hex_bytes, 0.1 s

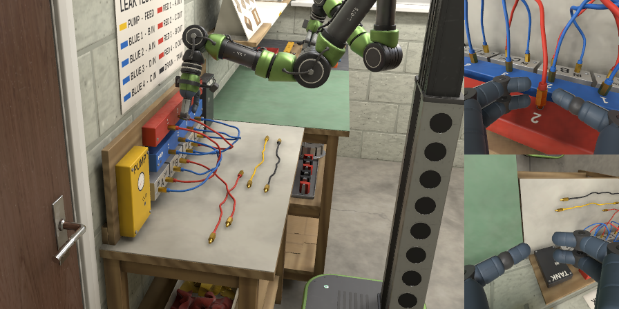R 292 469 2065, -30 90 -32, -3 -35 -94, 25, tips 0 -22 130, 12 20 131, -12 20 130. L -120 546 1550, -5 95 30, -18 28 -94, 23, tips 0 21 129, 12 -20 131, -12 -20 131. Base. Camera 1614, 1 40 92, 100 -2 0

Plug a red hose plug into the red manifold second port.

800800800800800800CD980080080080080080080080080080880282D800800800CFD800800800800800800800800800800800800
